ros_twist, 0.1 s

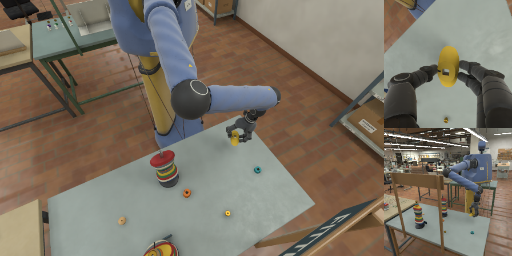R 552 -460 135, -22 -3 -97, 97 13 -22, 44, tips 0 -33 176, 15 33 178, -15 33 178. Base. Camera 476 -1096 1076, -16 55 -82, 96 27 -1

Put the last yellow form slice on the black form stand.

twist: {linear: {x: -0.198, y: -0.134, z: 0.135}, angular: {x: -0.03, y: -0.04, z: -1.04}}
gripper: {position: 0.029}
thumb: {thumb_x: 0.000, thumb_y: 0.000, thumb_z: 0.000}
index: {index_x: 0.000, index_y: 0.000, index_z: 0.000}
middle: {middle_x: 0.000, middle_y: 0.000, middle_z: 0.000}
cmd_vel: {linear: {x: 0.000, y: 0.000}, angular: {z: 0.00}}
